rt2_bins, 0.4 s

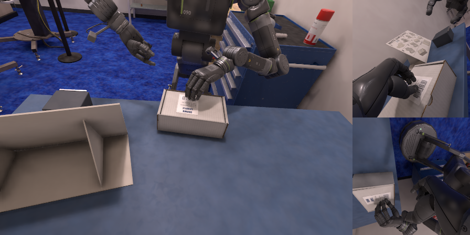R 405 -105 187, 23 93 -28, -54 -12 -83, 34, tips 15 13 124, 15 80 125, 7 44 74, -10 40 66, -21 39 59. L 465 65 102, 39 -31 -87, -67 55 -50, 8, tips 17 -34 125, 21 -56 125, 4 -57 125, -13 -58 122, -28 -59 109. Base. Camera 1017 110 503, -72 -11 -69, -23 97 8

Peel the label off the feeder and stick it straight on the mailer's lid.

0 128 128 128 128 128 128 163 128 128 128 128 128 128 128 128 128 128 128 128 128 128 128 127 128 120 128 128 128 240 128 128 128 128 128 128 128 128 128 128 128 128 128 128 128 128 128 128
